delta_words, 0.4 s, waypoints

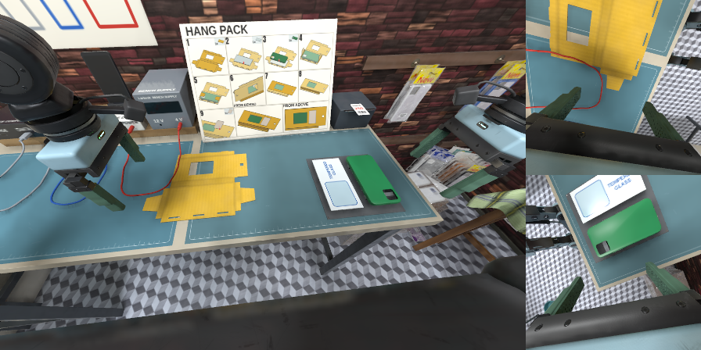R 365 290 240, -28 96 -6, 8 9 99, 110. L -269 278 209, 0 100 0, 11 0 -99, 110. Base. Head -6 52. Camera 378, 0 79 62, 100 0 0

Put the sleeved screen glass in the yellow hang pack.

R left 83 down 4 away 17 tipaway 10 ccw 39 tipleft 1 L up 1 tipaway 0 B500500500
